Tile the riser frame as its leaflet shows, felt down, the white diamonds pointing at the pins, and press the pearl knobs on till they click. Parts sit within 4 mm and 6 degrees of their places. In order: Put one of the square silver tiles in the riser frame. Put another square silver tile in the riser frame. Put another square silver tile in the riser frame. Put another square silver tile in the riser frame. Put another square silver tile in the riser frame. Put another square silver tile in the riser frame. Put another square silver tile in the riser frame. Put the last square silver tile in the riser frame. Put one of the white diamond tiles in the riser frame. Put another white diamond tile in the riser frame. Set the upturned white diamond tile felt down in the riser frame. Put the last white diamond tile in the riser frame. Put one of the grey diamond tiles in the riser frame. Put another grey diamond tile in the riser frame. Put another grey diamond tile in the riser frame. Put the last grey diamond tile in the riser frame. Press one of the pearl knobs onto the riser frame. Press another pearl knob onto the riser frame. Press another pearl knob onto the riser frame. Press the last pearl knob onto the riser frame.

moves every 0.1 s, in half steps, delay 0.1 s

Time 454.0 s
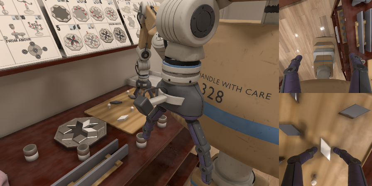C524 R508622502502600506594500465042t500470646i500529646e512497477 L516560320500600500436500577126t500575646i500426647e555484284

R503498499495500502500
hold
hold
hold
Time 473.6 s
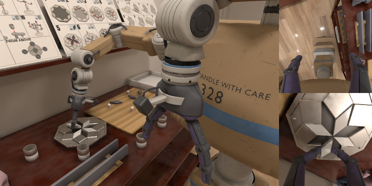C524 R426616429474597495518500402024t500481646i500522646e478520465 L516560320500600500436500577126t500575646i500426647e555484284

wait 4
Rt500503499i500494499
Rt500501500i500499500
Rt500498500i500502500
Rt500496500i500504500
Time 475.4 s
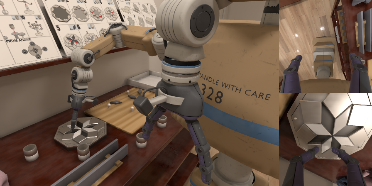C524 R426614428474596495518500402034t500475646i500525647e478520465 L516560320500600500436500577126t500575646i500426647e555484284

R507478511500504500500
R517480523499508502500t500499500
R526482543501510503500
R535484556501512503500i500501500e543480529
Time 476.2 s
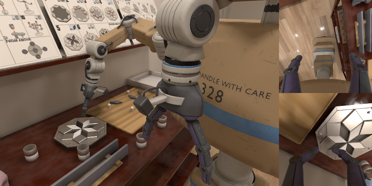C524 R436609447471596500504501400036t500473646i500526647e492512474 L516560320500600500436500577126t500575646i500426647e555484284

R554492591499514502500i500501500
R550494586501514503500e566484517
R549498588500514504500
R549502588500516504500
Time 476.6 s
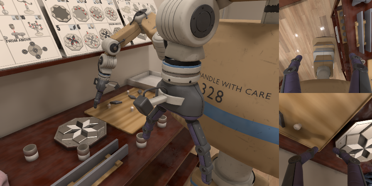C524 R448608468469595503493501400039t500472646i500527647e511505479 L516560320500600500436500577126t500575646i500426647e555484284

R548502589501516503500
R546502588501514503500
R546504588500514504500
R548510585500514504500
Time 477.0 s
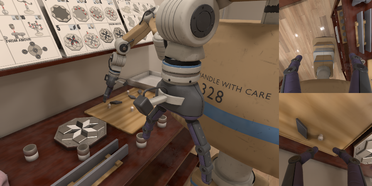C524 R456609485468594506483501401039t500472646i500527647e518504480 L516560320500600500436500577126t500575646i500426647e555484284

R542522572500514504500
R535532556500514504500
R525530537501512503500
R517524523502508501500
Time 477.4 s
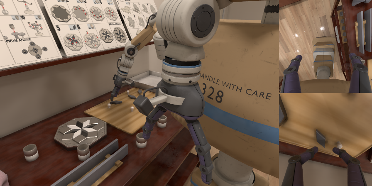C524 R464615499466593509474499403039t500472646i500527647e525507481 L516560320500600500436500577126t500575646i500426647e555484284

R509520512e502526504
R505520503
R504516500
R503512499
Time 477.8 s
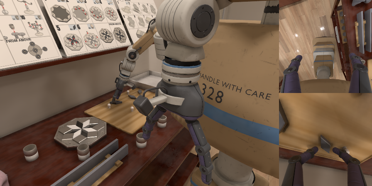C524 R465620501466593510472500404039t500472646i500527647e526512482 L516560320500600500436500577126t500575646i500426647e555484284

R503508499
R504504498
hold
R503498499
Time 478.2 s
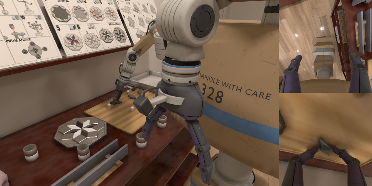C524 R465622501466593510472500404039t500472646i500527647e526514482 L516560320500600500436500577126t500575646i500426647e555484284

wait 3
R502498501
R503498502
hold
hold
R503498499
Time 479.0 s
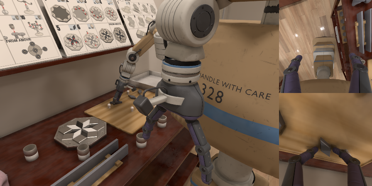C524 R465623501466593510472500404039t500472646i500527647e526514482 L516560320500600500436500577126t500575646i500426647e555484284

hold
Rt500506500i500494500
hold
Rt500506500
Rt500506500i500494500
Rt500506500i500494500
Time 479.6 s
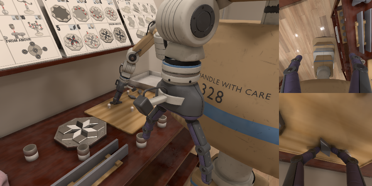C524 R465623501466593510472500404028t500478646i500522647e526515482 L516560320500600500436500577126t500575646i500426647e555484284

Rt500502499i500497499
Rt500505498i500492497
Rt500507497i500489496
hold
Rt500508497i500489496
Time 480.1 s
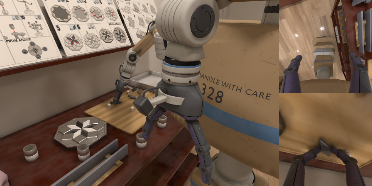C524 R465623501466593510472500404024t500479646i500521647e525515482 L516560320500600500436500577126t500575646i500426647e555484284

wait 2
R503490499
R503482499
R503474499
R503468499
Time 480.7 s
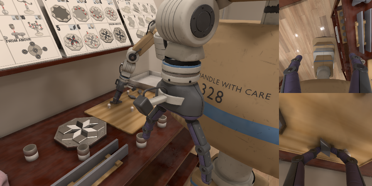C524 R465621501466593510472500404024t500480646i500521647e526513482 L516560320500600500436500577126t500575646i500426647e555484284

R499468493499496502500
R495468484499494502500
R488466468500490500500
R480464454500488500500
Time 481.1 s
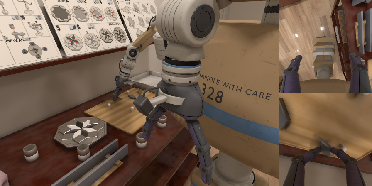C524 R464615499465593509474500403024t500480646i500521647e527508481 L516560320500600500436500577126t500575646i500426647e555484284

R471470438500488500500
R466478423500488500500
R463486412500486500500
R462488409499486502500
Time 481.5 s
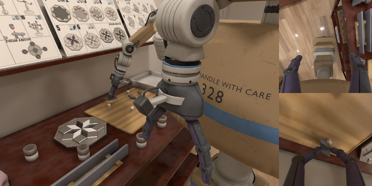C524 R458610485465593506483501401024t500480646i500521647e522504480 L516560320500600500436500577126t500575646i500426647e555484284

R464490413499488502500
R462492414499488502500
R462496414498486499500e445518496
R462496409498486499500
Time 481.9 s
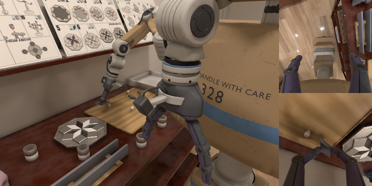C524 R449608467464593503493500400024t500480646i500521647e512506479 L516560320500600500436500577126t500575646i500426647e555484284

R463496412500488500500
R463498415500488500500
R462498416499488502500
R462500414499488502500
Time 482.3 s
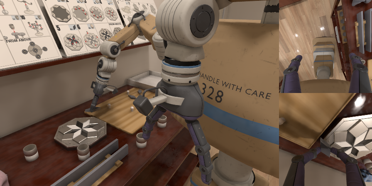C524 R442609451464593500501500400024t500480646i500521647e502508477 L516560320500600500436500577126t500575646i500426647e555484284

R463502412500486500500
R464504413500486500500
R468506422500488500500
R471506433502488501500
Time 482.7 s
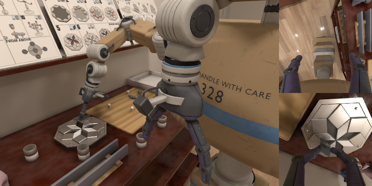C524 R433610433464593496510500401024t500480646i500521647e488514472 L516560320500600500436500577126t500575646i500426647e555484284

R478506450501490503500
R486506464499494502500
R494508483
R498512495
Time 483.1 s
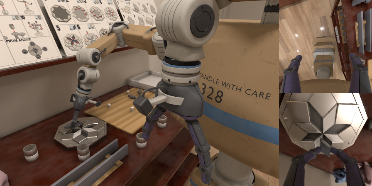C524 R428612421464593494517500401024t500480646i500521647e479519466 L516560320500600500436500577126t500575646i500426647e555484284

R503514499
R503512499
hold
hold
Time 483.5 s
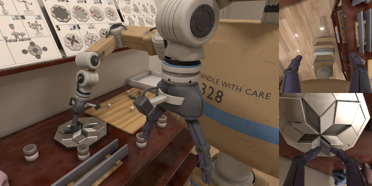C524 R428615421464593494517500402024t500480646i500521647e478521465 L516560320500600500436500577126t500575646i500426647e555484284

hold
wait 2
R503498499
hold
R502500501
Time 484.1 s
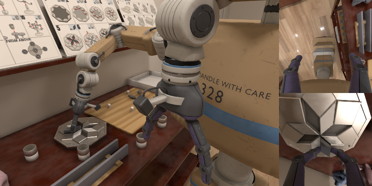C524 R428616420464593494517500401024t500480646i500521647e478521465 L516560320500600500436500577126t500575646i500426647e555484284

R502502501
hold
hold
hold
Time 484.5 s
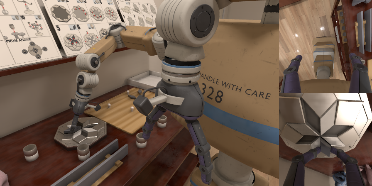C524 R427616421464593494517500401024t500480646i500521647e478521465 L516560320500600500436500577126t500575646i500426647e555484284

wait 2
Rt500504499i500494499
Rt500501500i500499500
Rt500498500i500502500
Rt500496500i500504500
hold
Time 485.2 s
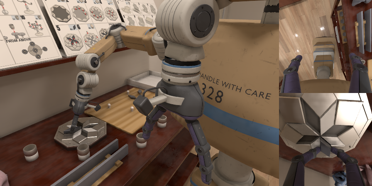C524 R427616421464593494517500401029t500478646i500523647e478521465 L516560320500600500436500577126t500575646i500426647e555484284

Rt500497500
hold
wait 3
R503490499
R504484498
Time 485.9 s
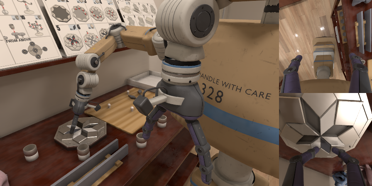C524 R427616421464593494517500401034t500475646i500525647e478521465 L516560320500600500436500577126t500575646i500426647e555484284

R504480500
R505478503
R512478511499502497500
R523480520498506495500
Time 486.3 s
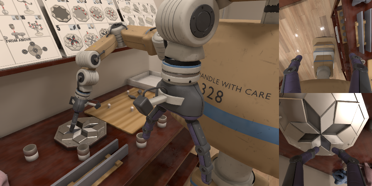C524 R428613421464593494517500401034t500475646i500525647e479520466 L516560320500600500436500577126t500575646i500426647e555484284

R539482533497512494500e531486522
R551482548495514493500t500499500
R565486560496516491500
R573488569496516491500i500501500e568468534
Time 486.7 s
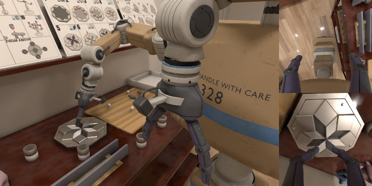C524 R436610429468595494509496400034t500474646i500525647e489514472 L516560320500600500436500577126t500575646i500426647e555484284

R579490572496516491500
R578490570496514491500t500499500
R579492572496514491500
R579494572496516491500i500501500e581474516
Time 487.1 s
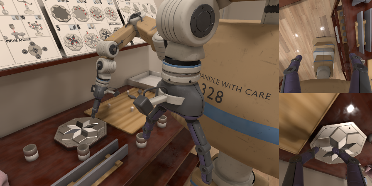C524 R452608444474596495497494400036t500473646i500526647e506506478 L516560320500600500436500577126t500575646i500426647e555484284

R577496571498516492500
R580498571499516490500t500499500
R581496571499514490500e573480500
R580496573498516492500
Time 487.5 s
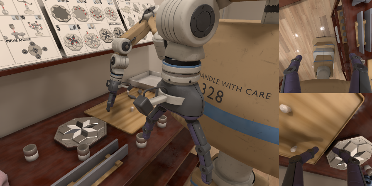C524 R466608456478597495487492401037t500473646i500527647e519503480 L516560320500600500436500577126t500575646i500426647e555484284

R580494573498516492500
R580494573499516490500e540464486
R579496572499516490500e514450480
R580498573498516492500e496448479
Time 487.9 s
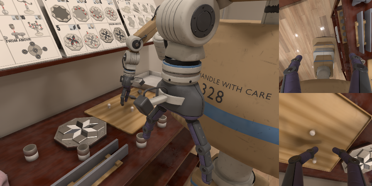C524 R483607472484599496475492403038t500472646i500527647e532497478 L516560320500600500436500577126t500575646i500426647e555484284

R579500572498516492500e484458484
R577500571500516491500e476472489
R576504573500516491500e471484495
R576504573499516493500e470498499
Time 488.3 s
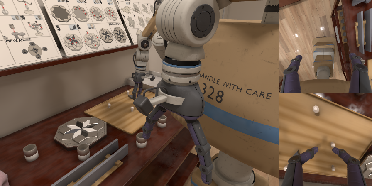C524 R501608488490599496462493408038t500472646i500527647e529488474 L516560320500600500436500577126t500575646i500426647e555484284

R579504575499516493500
R581504576502516492500
R580506573502516492500
R579510572502516492500
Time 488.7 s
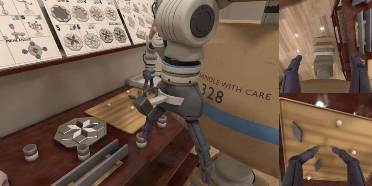C524 R517609504495600497451495413038t500472646i500527647e530492476 L516560320500600500436500577126t500575646i500426647e555484284

R567522561502516492500e521552519
R551532548502514492500e527560518
R538534531502512492500
R524528518501508494500
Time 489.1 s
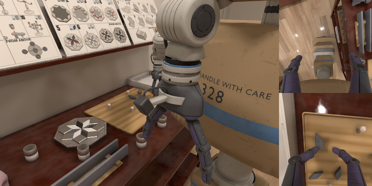C524 R529614515500600497443498418038t500472646i500527647e534500478 L516560320500600500436500577126t500575646i500426647e555484284

R509520508502504497500
R502518501
R500516500
R500514500
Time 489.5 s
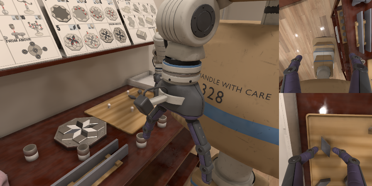C524 R532620518502600498440499420038t500472646i500527647e537508480 L516560320500600500436500577126t500575646i500426647e555484284

R500508500e508518502
R501504498
hold
hold
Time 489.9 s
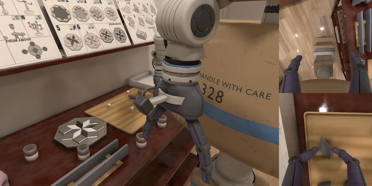C524 R532622518502600498440500420038t500472646i500527647e538510480 L516560320500600500436500577126t500575646i500426647e555484284

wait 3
Rt500506500i500494500
hold
Rt500506500i500494500
Rt500506500i500494500
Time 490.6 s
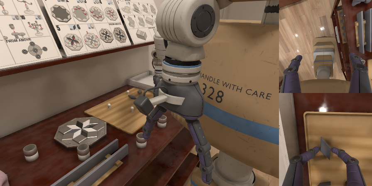C524 R532622518502600498440500420028t500477646i500522647e538510480 L516560320500600500436500577126t500575646i500426647e555484284

Rt500506500i500498500
Rt500503499i500494498
R501498498t500506497i500489495
Ri500487495
Rt500508497i500488496
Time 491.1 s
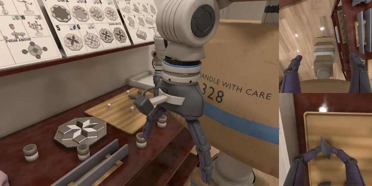C524 R532622518502600498440500420025t500479647i500521647e538510480 L516560320500600500436500577126t500575646i500426647e555484284

Ri500489497
hold
hold
R501490498
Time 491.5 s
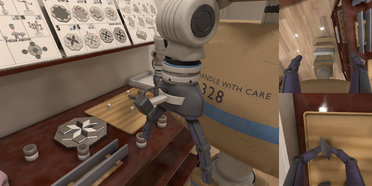C524 R532622518502600498440500420024t500479646i500520647e538510480 L516560320500600500436500577126t500575646i500426647e555484284

R501482498
R501474498
R499470497
R496468491500496500500
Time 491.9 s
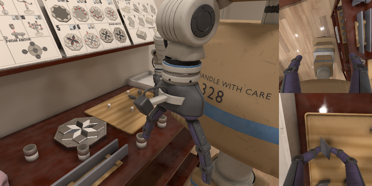C524 R532619518502600498440500420024t500479646i500520647e538508480 L516560320500600500436500577126t500575646i500426647e555484284

R489470482500490500500
R475472472500486500500
R461472459499484502500
R447478444499484502500
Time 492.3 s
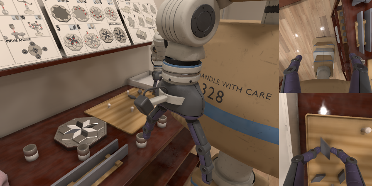C524 R528613514503600499446500416024t500479646i500520647e537499477 L516560320500600500436500577126t500575646i500426647e555484284

R435484433500482500500
R429486430500482500500e457468494
R430486433497484501500e440466491
R431490431497484501500e436472491
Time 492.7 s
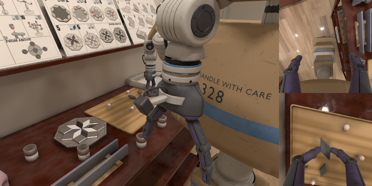C524 R516610502503600500456501410024t500479646i500520647e532493476 L516560320500600500436500577126t500575646i500426647e555484284

R430494426499482502500
R431494426499482502500
R431494426499482502500
R434496430500484500500
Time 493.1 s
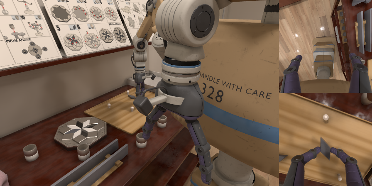C524 R501609487503600499467500405024t500479646i500520647e521488474 L516560320500600500436500577126t500575646i500426647e554484284

R433496427500484500500
R433496427497482501500
R436496431497482501500
R435496433499482502500
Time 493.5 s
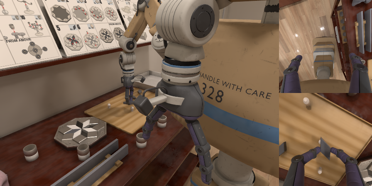C524 R484609471503600499481500402024t500479646i500520647e507489472 L516560320500600500436500577126t500575646i500426647e554484284

R434498430500484500500
R435498428500484500500
R435500428499482502500
R435500428499482502500
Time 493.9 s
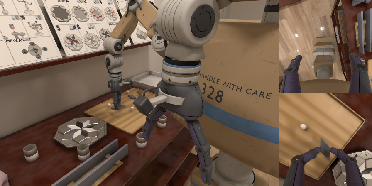C524 R470609456503600500493500400024t500479646i500520647e496494470 L516560320500600500436500577126t500575646i500426647e554484284

R433500427500484500500
R430500426500482500500
R430502428499482502500
R440502436501484503500
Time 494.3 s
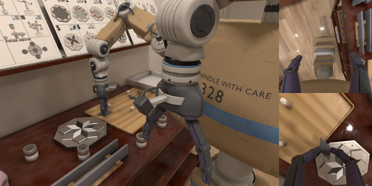C524 R455609442504600500506500400024t500479646i500520647e483505467 L516560320500600500436500577126t500575646i500426647e555484284

R450502446502484501500
R464504461500486500500
R478508474500492500500
R491512488
